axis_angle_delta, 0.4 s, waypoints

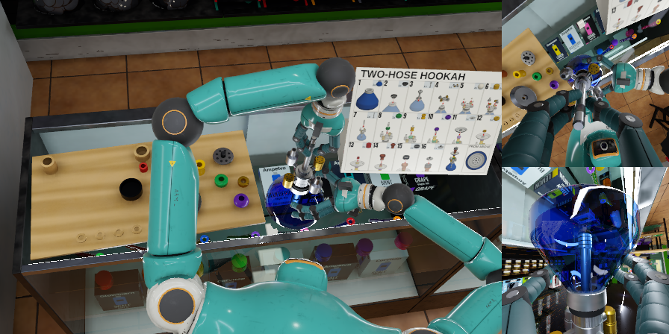R 408 32 87, 9 90 -42, -100 9 -2, 90, tips 0 -52 147, 12 62 148, -12 48 147. L 407 38 273, 1 0 -100, -19 -98 0, 1, tips 0 8 144, 12 -13 147, -12 -9 146. Base. Camera -257 95 1190, 54 6 -84, 22 -97 7

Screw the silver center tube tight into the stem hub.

right position: 0.0 0.1 -0.9; rotation: -0.84 0.34 0.43 0.9; gripper: 7.5; thumb: 0.0 1.8 -0.1; index: 0.0 -1.4 0.2; middle: 0.0 -1.3 -0.1
left position: -0.2 0.1 -0.1; rotation: 0.00 0.00 -1.00 50.6; gripper: 0.0; thumb: 0.0 -0.3 -0.1; index: 0.0 0.7 -0.2; middle: 0.0 0.4 -0.2
base: -0.1 0.0 0.0
